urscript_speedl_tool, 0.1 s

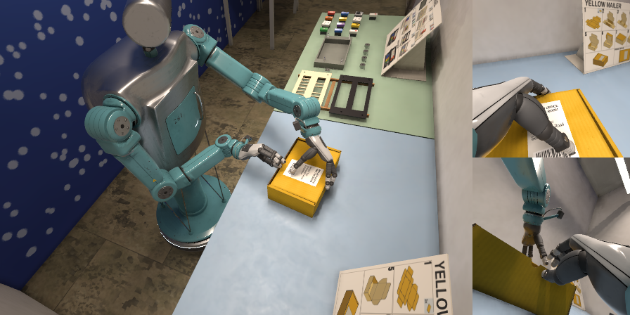R 60 734 593, 76 42 -49, 26 -89 -36, 23, tips 15 38 124, 21 82 128, 5 72 126. L 160 727 523, -44 75 -49, -87 -22 44, 96, tips 15 13 123, 21 -107 124, 4 -108 125. Base. Camera 1590, -8 75 65, 99 11 0

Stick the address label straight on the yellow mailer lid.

speedl(in_tool([0.000, 0.000, 0.000, 0.00, 0.00, 0.00]), a=5) # right
rq_move(193) # right
set_thumb([0.000, 0.000, 0.000]) # right
set_index([0.000, 0.000, 0.000]) # right
set_middle([0.000, 0.000, 0.000]) # right
speedl(in_tool([-0.005, 0.008, 0.002, -0.01, 0.02, -0.01]), a=5) # left
rq_move(18) # left
set_thumb([0.000, 0.000, 0.000]) # left
set_index([0.000, 0.000, 0.000]) # left
set_middle([0.000, 0.000, 0.000]) # left
set_base([0.000, 0.000, 0.00])
